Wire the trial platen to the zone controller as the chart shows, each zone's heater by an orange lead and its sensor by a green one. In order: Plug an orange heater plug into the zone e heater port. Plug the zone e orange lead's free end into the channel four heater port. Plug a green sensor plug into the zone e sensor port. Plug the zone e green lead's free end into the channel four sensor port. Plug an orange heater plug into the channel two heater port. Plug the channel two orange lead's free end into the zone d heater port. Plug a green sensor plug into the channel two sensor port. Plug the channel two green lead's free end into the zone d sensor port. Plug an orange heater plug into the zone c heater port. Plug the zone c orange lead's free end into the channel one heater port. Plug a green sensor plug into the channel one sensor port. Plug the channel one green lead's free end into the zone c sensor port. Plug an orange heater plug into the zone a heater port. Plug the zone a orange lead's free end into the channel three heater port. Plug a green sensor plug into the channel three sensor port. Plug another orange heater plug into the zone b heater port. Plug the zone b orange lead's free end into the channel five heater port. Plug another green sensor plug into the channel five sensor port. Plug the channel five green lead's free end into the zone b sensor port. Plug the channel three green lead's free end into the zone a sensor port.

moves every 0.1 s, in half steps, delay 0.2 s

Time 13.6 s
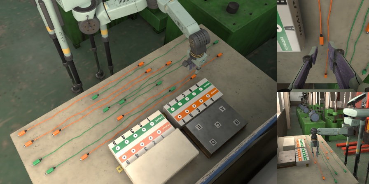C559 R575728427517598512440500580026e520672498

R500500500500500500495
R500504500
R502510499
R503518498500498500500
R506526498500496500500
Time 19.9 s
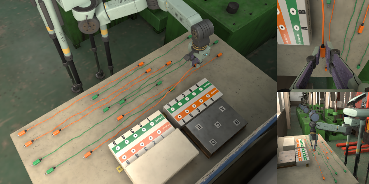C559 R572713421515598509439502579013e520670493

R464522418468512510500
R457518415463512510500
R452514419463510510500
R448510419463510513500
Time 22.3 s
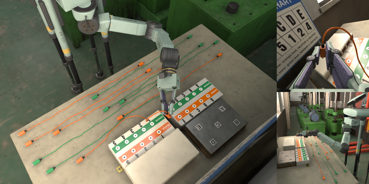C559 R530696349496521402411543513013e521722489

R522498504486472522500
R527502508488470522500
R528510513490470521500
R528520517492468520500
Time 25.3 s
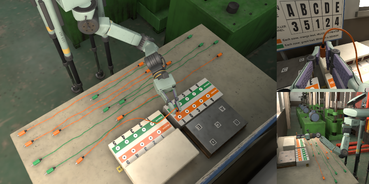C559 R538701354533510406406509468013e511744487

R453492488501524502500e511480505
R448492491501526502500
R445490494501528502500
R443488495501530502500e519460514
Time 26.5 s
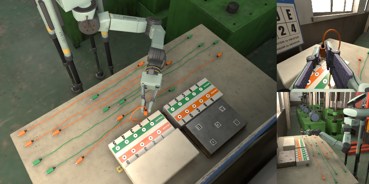C559 R507693351480514403402506521013e522717495

R496474508504504502500e499398520
R507474507e493400519
R515478504504496502500e487404516
R526480502501492502500e483410514
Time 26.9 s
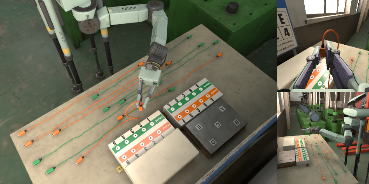C559 R504687353473515405404504528013e523695500

R531484503501488502500e479416512
R538490503503484501500e480424509
R546496503504480502500e478432507
R550502502502480503500e479442505
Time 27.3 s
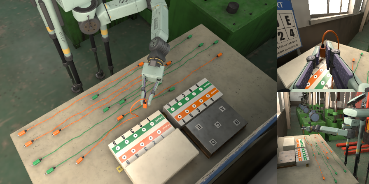C559 R509683354477516404403503523013e519676503

R554508505501478502500e479452502
R558510507503476501500e482462502
R557514510503476501500e488476503
R558518511501476502500
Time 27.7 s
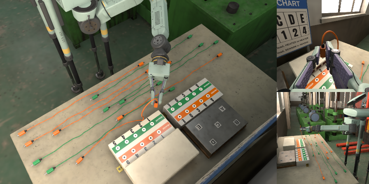C559 R519683354491518402400501509013e515664504

R557524512502476503500e499500506
R554526516501478502500e503512508
R559534520504476502500e506522513
R553532522501478502500
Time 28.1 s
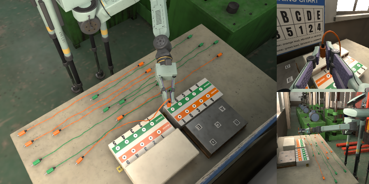C559 R531686356507519402400500493013e514661505

R542526520501482502500
R535524520501486502500e507534514
R526518517501490502500
R517514510500492500500
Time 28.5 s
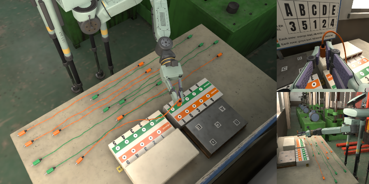C559 R542693361522520405403499477013e515666508

R509508506500494500500
hold
R501502502
hold
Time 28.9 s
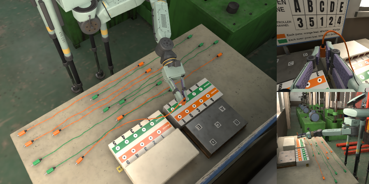C559 R546696363528521406404499471013e516671510

hold
hold
R500506500
R500514500500498500500
R501530502500490500500e513550501
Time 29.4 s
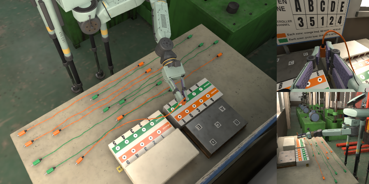C559 R546696364528521406404499471013e516671510

R501540502500482500500
R502548499500474500500
R502548499500468500500
R503552501500466500500
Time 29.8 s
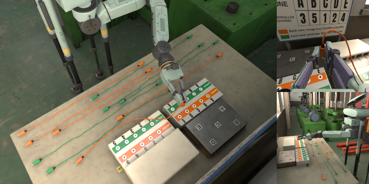C559 R546702364534521408407499465013e518680510

R503554501500468500500
R504552502499478498500
R501550502500488500500
R501538502500496500500
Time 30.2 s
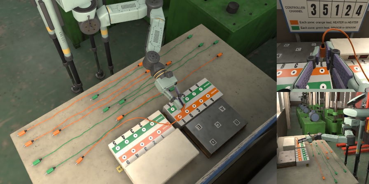C559 R547713364554521419417499444013e522696504

R500524500
R500510500
hold
hold
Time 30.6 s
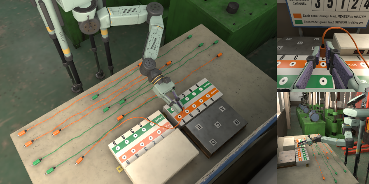C559 R547721364558520422420499440013e522703502

R499512498
R498522497
R497528495
R498526497
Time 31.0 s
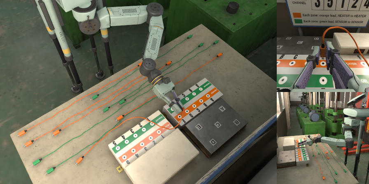C559 R547722364558521422420499440013e522704502

R499516498
hold
hold
hold
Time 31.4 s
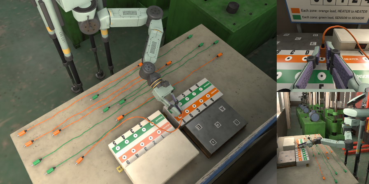C559 R547727363558521421420499440013e522708501

hold
R503500501
R506500501
hold
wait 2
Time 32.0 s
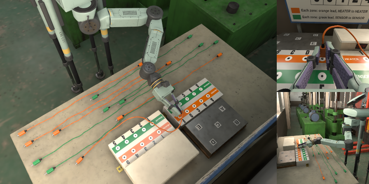C559 R547727363558521421420499440013e522708501

R498502501
R498504501
R498506501
R500506500
R500508500
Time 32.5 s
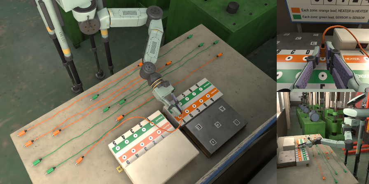C559 R547727364558521421420499440013e522708501

R500510500
R500510500
R500510500
R500510500
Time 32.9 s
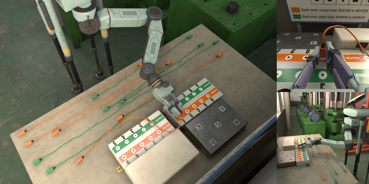C559 R547728364558520421420499440013e522710501

R500512500
hold
hold
hold
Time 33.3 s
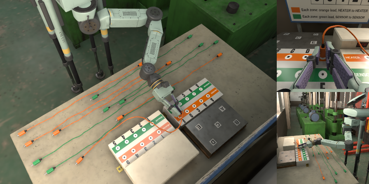C559 R547729364559519421420499440013e521711502

R500512500
R500514500504500502500
R500516500505500504500
R500516500
R500514500
R500514500
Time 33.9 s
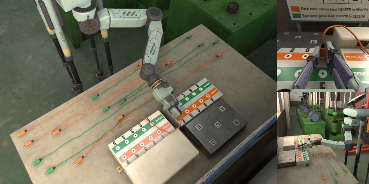C559 R547729364558520421420499440013e521711501

hold
R500512500505500504500
hold
hold
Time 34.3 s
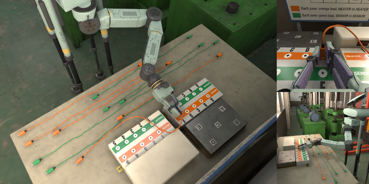C559 R547730364558520421420499440013e521711501

R500516500502500503500
R500518500
hold
hold
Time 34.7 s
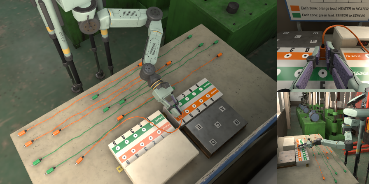C559 R547730364558520421420499440013e522710501

R500512500502500503500
R500508500501500502500
R500502500
R500496500
hold
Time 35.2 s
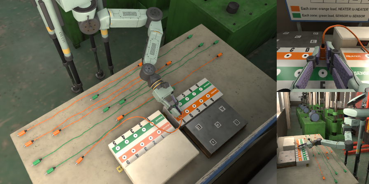C559 R547730364558520421420499440013e521711502

hold
R498498501500500500515
R499500503500500500508
hold
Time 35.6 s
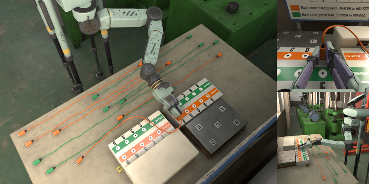C559 R547730364558521421420499440013e522710501

R500502500
hold
hold
hold
hold
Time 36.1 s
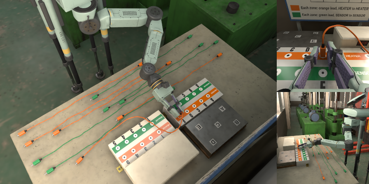C559 R547729364558521421420499440021e522709502

R496500505
R490498514
R479490526
R473482535e489500534
R474474540e490494538
R476472536e492484534
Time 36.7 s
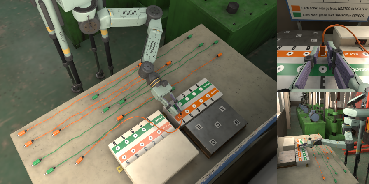C559 R545729367558521421420499440021e521709504

R481476525e494480523
R488480515e496484512
R493492504e499494503
hold
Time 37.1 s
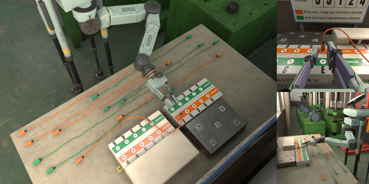C559 R540723374558521422420499440021e519706511

hold
hold
R498492504
R490482507499500503500
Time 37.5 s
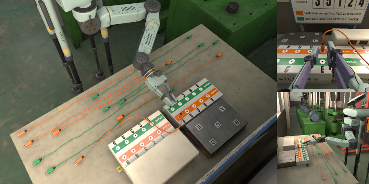C559 R539722375558521421420499440021e519706512

R475470510501498509500
R460462508503494515500
R448464499507492524500
R442472489508490533500
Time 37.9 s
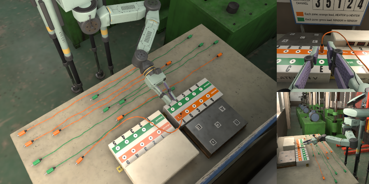C559 R537719376558523422420497440021e519702512

R438478479509488535500
R440484475511488534500
R442490471511486534500
R441494470511484534500
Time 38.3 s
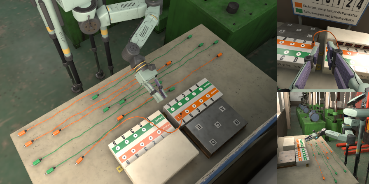C559 R525712374557539427427484434021e522691503

R442496464511484534500
R441496463512484533500
R441498463511482531500
R440498465511480531500e489476409
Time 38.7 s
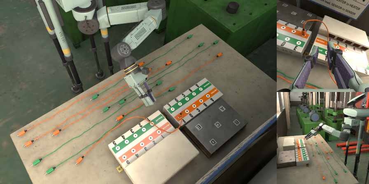C559 R512711368552558437440472425021e524685485

R440500465513480530500
R442502464513480530500
R442506460512478528500
R442506460512478528500
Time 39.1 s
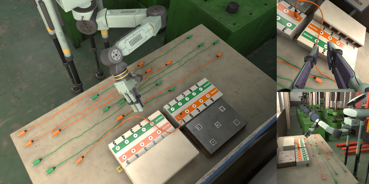C559 R500710360545574450458468415021e522680465

R443508461511478527500
R441510463511476527500e467498423
R442512460511474527500e464498425
R442512460510474525500e462488436
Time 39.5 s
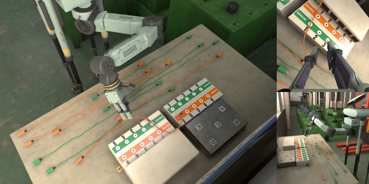C559 R487711352535586463479469407021e516680447

R442512460510474525500e459480443
R443512459508472523500e460488445
R445510458506472523500e460504445
R445514458506472523500e459512446
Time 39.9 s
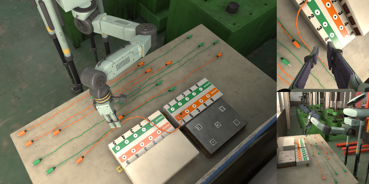C559 R475714344523594477503475403021e508678432

R442514457506470523500
R442514457505470521500
R442516457503468522500
R444518456502468521500
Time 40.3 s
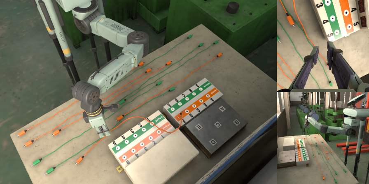C559 R463717335511598486528483405021e498679420

R445520458501468519500e462516465
R446522459499468520500e465514470
R448526458498468518500e469518475
R448530458498468518500
